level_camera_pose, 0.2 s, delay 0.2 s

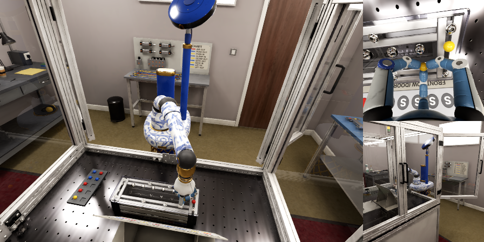R 44 742 517, 0 100 0, 71 0 -70, 12, tips 0 -15 132, 13 7 132, -11 7 131. Base. Camera 1682, 3 52 85, 100 -5 0
R511685379500600500571500430012t500500500i500500500m500500500 B500500500

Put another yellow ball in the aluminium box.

R511686379500600500571500430017t500497500i502501500m499501500
